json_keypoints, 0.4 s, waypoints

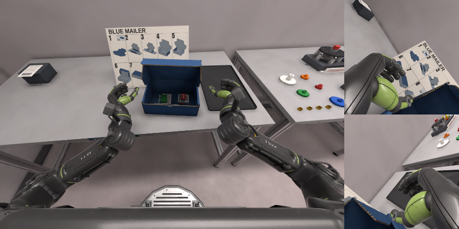R 498 -183 989, 89 41 -20, 43 -90 8, 42, tips 15 18 124, 21 75 126, 4 76 126, -12 76 122, -27 78 110. L 493 170 978, 91 -41 -1, -41 -91 2, 42, tips 15 -18 124, 21 -75 126, 4 -76 125, -13 -76 121, -27 -78 109. Base. Head 0 52. Camera 96 -1 1312, 61 0 -79, 0 -100 0
{"right": {"points": [391.0, -232.7, 1012.9, 484.3, -155.5, 986.4, 511.2, -211.3, 991.2], "thumb": [14.7, 18.2, 124.1], "index": [20.9, 75.0, 125.7], "middle": [4.2, 75.7, 125.5], "ring": [-12.2, 76.0, 121.6], "little": [-27.5, 77.6, 109.6]}, "left": {"points": [383.8, 218.8, 979.1, 480.6, 141.4, 978.9, 506.0, 198.1, 977.9], "thumb": [15.1, -18.3, 124.5], "index": [21.0, -75.3, 125.6], "middle": [3.8, -75.6, 124.8], "ring": [-12.5, -76.1, 121.5], "little": [-27.2, -77.9, 109.5]}, "base": [0.0, 0.0, 0.000], "head": [-0.001, 0.908]}

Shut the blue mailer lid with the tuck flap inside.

{"right": {"points": [448.5, -261.5, 1082.3, 511.4, -178.9, 1014.5, 552.1, -224.4, 1025.3], "thumb": [14.7, 17.7, 124.0], "middle": [4.2, 76.2, 125.2], "ring": [-12.1, 76.2, 121.8], "little": [-26.9, 78.3, 109.5]}, "left": {"points": [391.2, 261.8, 1002.1, 479.9, 176.7, 986.1, 510.4, 230.7, 988.7], "thumb": [15.1, -18.3, 124.2], "index": [20.7, -75.9, 125.0], "middle": [3.7, -76.4, 125.0], "ring": [-12.5, -75.9, 121.4], "little": [-27.2, -78.0, 109.5]}, "base": [0.0, 0.1, 0.000]}
